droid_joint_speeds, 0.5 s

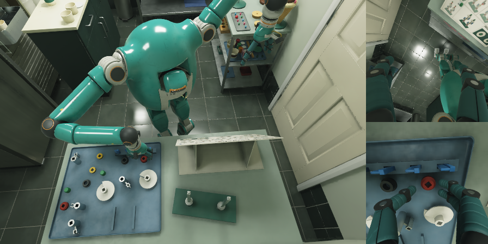R joints 26 79 -29 133 75 -88 -5, 295 -320 44, 0 0 -100, 49 87 0, 44, tips 0 -31 145, 12 31 147, -12 30 147. L joints 10 132 20 115 -44 88 -55, 300 321 360, 0 0 -100, 0 -100 0, 126, tips 0 75 145, 12 -74 147, -12 -74 147. Torso joints 482. Base. Camera 703 -310 939, -44 26 -86, 55 84 -3

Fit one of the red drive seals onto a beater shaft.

[-0.03, -0.03, -0.04, -0.02, -0.07, 0.03, -0.02, 0.64, 0.000, 0.000, 0.000, 0.000, 0.000, 0.000, 0.000, 0.000, 0.000, 0.00, 0.00, 0.00, 0.00, 0.00, 0.00, 0.00, 0.00, 0.000, 0.000, 0.000, 0.000, 0.000, 0.000, 0.000, 0.000, 0.000, 0.000, 0.000, 0.000, 0.000]
